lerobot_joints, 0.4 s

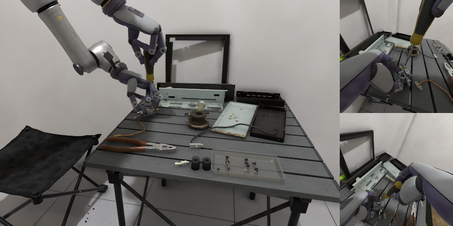R joints -27 75 74 99 -52 -39, 585 19 194, 20 14 -97, 64 -77 2, 14, tips 13 36 136, 24 69 138, 5 64 137, -11 28 71. L joints 17 95 62 -112 -35 83, 602 62 23, -30 -55 -78, -88 48 0, 31, tips 16 -29 136, 24 -73 137, 6 -78 137, -11 -28 70. Camera 145 -487 320, 66 63 -40, 69 -72 -1
{"right_j1.pos": -26.8, "right_j2.pos": 74.8, "right_j3.pos": 74.2, "right_j4.pos": 99.0, "right_j5.pos": -51.6, "right_j6.pos": -38.5, "right_grip.pos": 13, "right_thumb_x.pos": 13.0, "right_thumb_y.pos": 35.9, "right_thumb_z.pos": 136.3, "right_index_x.pos": 24.0, "right_index_y.pos": 69.2, "right_index_z.pos": 138.3, "right_middle_x.pos": 5.5, "right_middle_y.pos": 64.0, "right_middle_z.pos": 137.3, "right_ring_x.pos": -11.0, "right_ring_y.pos": 27.6, "right_ring_z.pos": 70.7, "left_j1.pos": 17.0, "left_j2.pos": 94.6, "left_j3.pos": 61.5, "left_j4.pos": -111.7, "left_j5.pos": -34.8, "left_j6.pos": 83.0, "left_grip.pos": 29, "left_thumb_x.pos": 16.3, "left_thumb_y.pos": -28.8, "left_thumb_z.pos": 136.3, "left_index_x.pos": 24.5, "left_index_y.pos": -73.4, "left_index_z.pos": 136.8, "left_middle_x.pos": 5.5, "left_middle_y.pos": -78.4, "left_middle_z.pos": 137.2, "left_ring_x.pos": -11.0, "left_ring_y.pos": -28.0, "left_ring_z.pos": 70.4}

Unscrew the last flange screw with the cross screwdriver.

{"right_j1.pos": -25.7, "right_j2.pos": 87.3, "right_j3.pos": 40.5, "right_j4.pos": 128.4, "right_j5.pos": -81.5, "right_j6.pos": -31.6, "right_grip.pos": 0, "right_thumb_x.pos": 16.0, "right_thumb_y.pos": 55.3, "right_thumb_z.pos": 130.2, "right_index_x.pos": 23.1, "right_index_y.pos": 50.1, "right_index_z.pos": 131.4, "right_middle_x.pos": 5.5, "right_middle_y.pos": 61.4, "right_middle_z.pos": 136.3, "right_ring_x.pos": -10.9, "right_ring_y.pos": 28.0, "right_ring_z.pos": 71.1, "left_j1.pos": 17.1, "left_j2.pos": 95.2, "left_j3.pos": 61.2, "left_j4.pos": -111.6, "left_j5.pos": -34.6, "left_j6.pos": 82.7, "left_grip.pos": 14, "left_thumb_x.pos": 13.4, "left_thumb_y.pos": -48.8, "left_thumb_z.pos": 130.3, "left_index_x.pos": 25.5, "left_index_y.pos": -68.2, "left_index_z.pos": 135.7, "left_middle_x.pos": 4.5, "left_middle_y.pos": -62.4, "left_middle_z.pos": 131.2, "left_ring_x.pos": -11.0, "left_ring_y.pos": -28.5, "left_ring_z.pos": 70.6}
